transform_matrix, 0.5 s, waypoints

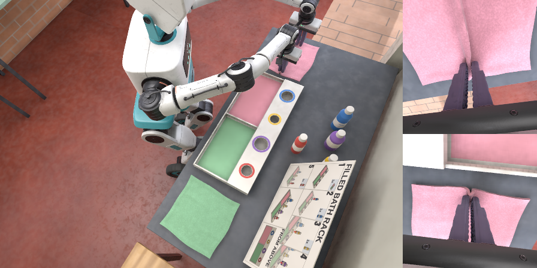R 548 110 16, 8 13 -99, -86 50 0, 5. L 643 268 16, 7 13 -99, -86 50 0, 8. Base. Camera 326 -702 1063, -12 41 -91, 99 6 -11
right matrix: -0.499 -0.863 0.080 0.548 -0.853 0.505 0.132 0.110 -0.154 -0.002 -0.988 0.016; gripper: 0.005
left matrix: -0.497 -0.865 0.075 0.643 -0.855 0.503 0.128 0.268 -0.148 0.000 -0.989 0.016; gripper: 0.008
base: 0.000 0.000 0.000

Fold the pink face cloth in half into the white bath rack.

right matrix: -0.492 -0.868 0.071 0.551 -0.858 0.497 0.129 0.107 -0.147 0.003 -0.989 0.091; gripper: 0.004
left matrix: -0.498 -0.864 0.072 0.641 -0.854 0.504 0.131 0.267 -0.150 0.004 -0.989 0.088; gripper: 0.006
